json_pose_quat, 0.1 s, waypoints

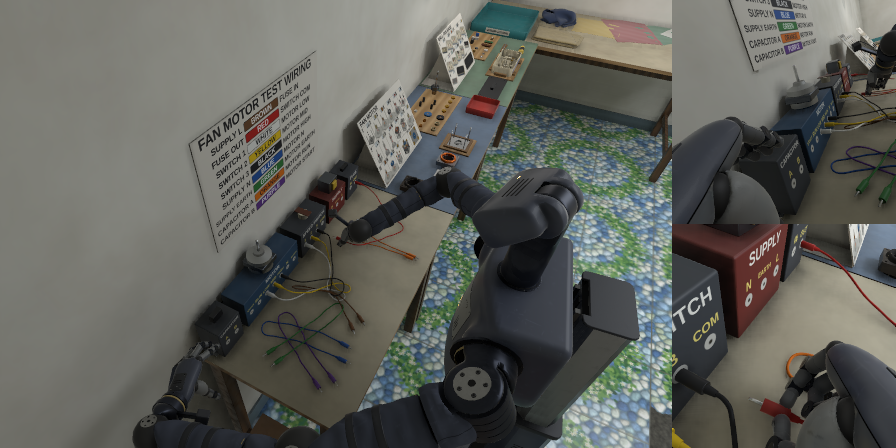R 548 -395 22, 43 6 -90, -3 -100 -8, 0, tips 18 34 106, 19 56 108, 6 44 66, -10 42 59, -21 41 53. L 637 243 153, -16 -58 -80, -44 76 -47, 96, tips 15 12 123, 21 -106 124, 4 -106 125, -13 -107 122, -28 -104 102. Camera 188 613 1166, 25 -67 -70, -93 -37 1
{"right": {"position": [0.548, -0.395, 0.022], "rotation": [0.036, -0.975, 0.022, -0.219], "gripper": 0.000, "thumb": [0.018, 0.034, 0.106], "index": [0.019, 0.056, 0.108], "middle": [0.006, 0.044, 0.066], "ring": [-0.010, 0.042, 0.059], "little": [-0.021, 0.041, 0.053]}, "left": {"position": [0.637, 0.243, 0.153], "rotation": [0.144, 0.195, -0.928, 0.282], "gripper": 0.096, "thumb": [0.015, 0.012, 0.123], "index": [0.021, -0.106, 0.124], "middle": [0.004, -0.106, 0.125], "ring": [-0.013, -0.107, 0.122], "little": [-0.028, -0.104, 0.102]}}

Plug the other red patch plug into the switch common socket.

{"right": {"position": [0.541, -0.392, 0.012], "rotation": [0.002, -0.976, 0.003, -0.219], "thumb": [0.019, 0.038, 0.105], "index": [0.019, 0.052, 0.106], "middle": [0.006, 0.044, 0.068], "little": [-0.022, 0.041, 0.053]}, "left": {"position": [0.638, 0.242, 0.153], "rotation": [0.143, 0.198, -0.927, 0.284]}}
